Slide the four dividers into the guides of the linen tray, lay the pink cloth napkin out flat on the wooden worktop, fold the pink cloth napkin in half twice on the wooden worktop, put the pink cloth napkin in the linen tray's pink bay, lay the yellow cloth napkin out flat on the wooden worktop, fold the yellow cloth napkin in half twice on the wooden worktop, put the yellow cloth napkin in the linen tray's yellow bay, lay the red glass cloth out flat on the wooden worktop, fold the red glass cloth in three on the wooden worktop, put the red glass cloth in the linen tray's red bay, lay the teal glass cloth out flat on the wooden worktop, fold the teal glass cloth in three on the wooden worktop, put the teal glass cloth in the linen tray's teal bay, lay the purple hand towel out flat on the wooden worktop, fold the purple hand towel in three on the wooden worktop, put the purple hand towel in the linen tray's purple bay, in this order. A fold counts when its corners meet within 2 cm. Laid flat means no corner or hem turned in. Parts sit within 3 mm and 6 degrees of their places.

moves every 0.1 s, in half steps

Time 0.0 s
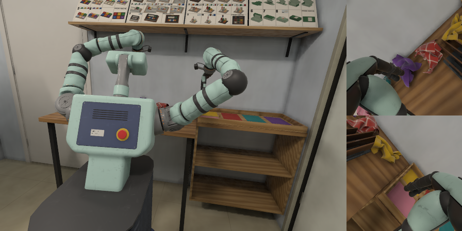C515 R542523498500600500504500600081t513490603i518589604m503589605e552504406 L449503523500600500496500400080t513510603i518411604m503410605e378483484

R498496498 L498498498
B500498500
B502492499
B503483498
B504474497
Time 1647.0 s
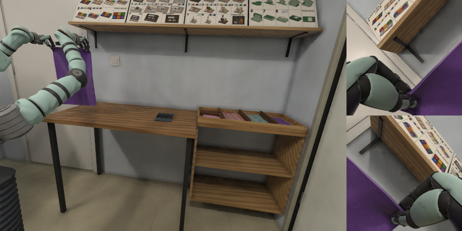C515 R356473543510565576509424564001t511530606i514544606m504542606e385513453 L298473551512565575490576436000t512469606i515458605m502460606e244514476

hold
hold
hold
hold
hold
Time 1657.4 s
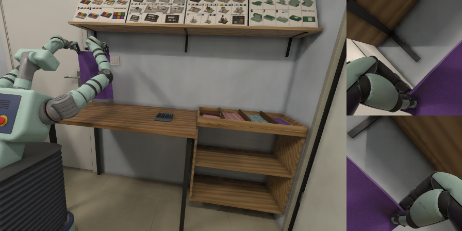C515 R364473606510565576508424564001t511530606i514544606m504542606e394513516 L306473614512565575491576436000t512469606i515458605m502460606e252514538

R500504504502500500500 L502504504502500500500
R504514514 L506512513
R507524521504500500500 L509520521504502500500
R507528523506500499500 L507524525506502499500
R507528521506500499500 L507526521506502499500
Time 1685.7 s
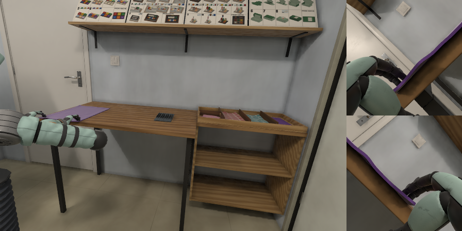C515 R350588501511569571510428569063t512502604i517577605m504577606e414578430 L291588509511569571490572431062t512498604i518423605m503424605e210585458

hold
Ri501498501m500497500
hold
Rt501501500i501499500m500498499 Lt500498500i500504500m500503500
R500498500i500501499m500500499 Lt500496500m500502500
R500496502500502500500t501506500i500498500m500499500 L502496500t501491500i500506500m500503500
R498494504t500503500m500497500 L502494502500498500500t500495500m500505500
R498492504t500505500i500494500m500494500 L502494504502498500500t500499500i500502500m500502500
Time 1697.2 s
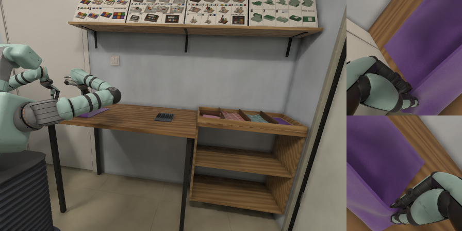C515 R354560530498598483513517598000t511531606i521538604m503542606e416535481 L297560538497599484484484403000t513469606i518457606m503459605e226541512

R495496474 L495496474 B512499500
R497496476 L495494476 B511500499
R495496476 L495496476 B510500499
R494496481e500506502 L493496479 B510499500
R496496482 L496496482 B509499500
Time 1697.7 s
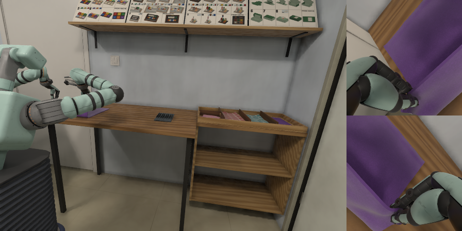C515 R354560530498598483513517598000t511531606i521538604m503542606e419534486 L297560538497599484483484403000t513469606i518457606m503459605e224539516

R498498484 L498498486 B507500500
R498496486 L496496486 B506500500
R496494486 L496494486 B505500500
R497496490 L499496490 B504500500
L499498494
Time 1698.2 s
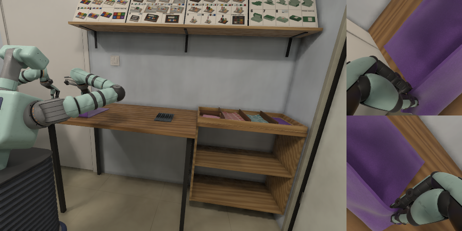C515 R354560530498598483513518598000t511531606i521538604m503542606e420533488 L297560539497599484483483403000t513469606i518457606m503459605e224537519

R500498496 L500498496
hold
hold
hold
hold
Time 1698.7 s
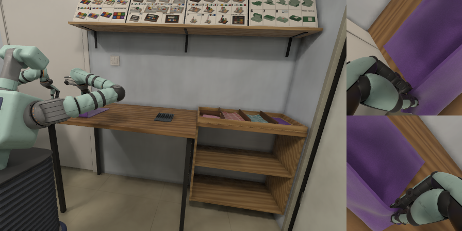C515 R354560530498598483513518598000t511531606i521538604m503542606e420533488 L297560538497599484483483403000t513469606i518457606m503459605e224537519

L500496500
R501498506496500500500 L501496508496500500500
R502498516490500501500 L502498518490500501500
R503498526484500502500 L503500526484500504500
R504500532480500502500 L506500530480500504500
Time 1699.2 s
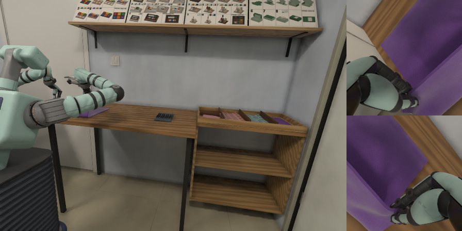C515 R355561534497596473513527595000t511531606i521538604m503542606e418533490 L298560543495596474484474405000t513469606i518457606m503459605e226538520

R504500534478500503500 L506500532478500503500
R506500534478498503500 L506502532478500503500
R506504532480498502500 L504504532480500504500
R506506532482500502500 L504506532480500504500
R506510532482500502500 L504510530482500502500
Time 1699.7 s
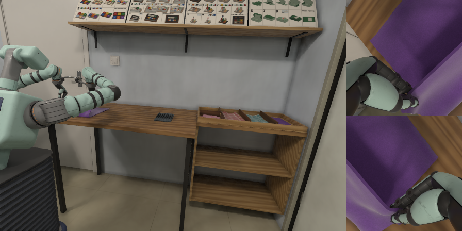C515 R357562543495588454511547588000t511531606i521538604m503542606e411534495 L299562552492589454485453413000t513469606i518457606m503459605e234537523

R506514532482500502500 L504512530484500502500e536518512
R504516530484500502500 L506514530484500504500
R503516528484500502500 L507516527484500504500
R503516526486500502500 L505516526486500502500
R505518524488500501500 L503518524488500501500
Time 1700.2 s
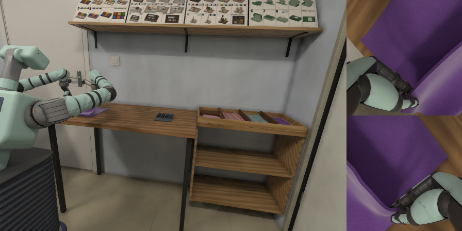C515 R358567552493579440510561579000t511531606i521538604m503542606e403536501 L300567560489580441486440421000t513469606i518457606m503459605e243539525

R505520522488500501500 L503520522488500501500
R504518520490500501500 L503518522490500501500
R502516518494500501500 L502516518494500503500
R501512512496500500500 L501512512496498502500
R500504504 L500504504498500500500
